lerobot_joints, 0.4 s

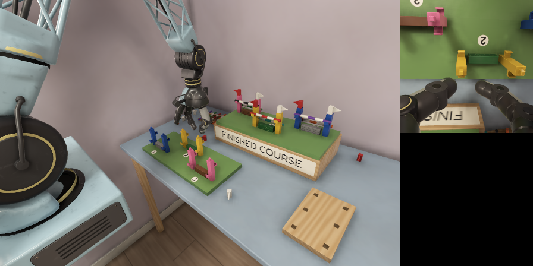R joints -11 28 2 122 3 29 -77, 585 138 153, 0 5 -100, 4 100 5, 25, tips 0 -25 176, 30 107 170, 0 23 178, -30 109 170. Torso joints 500. Base. Camera 114 -432 544, 56 66 -50, 72 -69 -12
{"j1.pos": -11.2, "j2.pos": 28.5, "j3.pos": 2.5, "j4.pos": 121.9, "j5.pos": 3.2, "j6.pos": 29.2, "j7.pos": -77.4, "grip.pos": 16, "thumb_x.pos": 0.0, "thumb_y.pos": -25.3, "thumb_z.pos": 175.7, "index_x.pos": 30.3, "index_y.pos": 107.1, "index_z.pos": 170.2, "middle_x.pos": 0.0, "middle_y.pos": 22.5, "middle_z.pos": 177.8, "ring_x.pos": -30.3, "ring_y.pos": 108.7, "ring_z.pos": 169.6, "t1.pos": 499.9, "forward.pos": 0.0, "left.pos": 0.0, "turn_left.pos": 0.0}

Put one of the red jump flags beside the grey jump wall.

{"j1.pos": -19.8, "j2.pos": 35.9, "j3.pos": -4.5, "j4.pos": 114.1, "j5.pos": 10.0, "j6.pos": 28.6, "j7.pos": -53.6, "grip.pos": 17, "thumb_x.pos": 0.0, "thumb_y.pos": -25.2, "thumb_z.pos": 175.6, "index_x.pos": 30.3, "index_y.pos": 123.4, "index_z.pos": 157.6, "middle_x.pos": 0.0, "middle_y.pos": 23.3, "middle_z.pos": 177.8, "ring_x.pos": -30.3, "ring_y.pos": 123.8, "ring_z.pos": 157.3, "t1.pos": 499.9, "forward.pos": 0.0, "left.pos": 0.0, "turn_left.pos": 0.0}
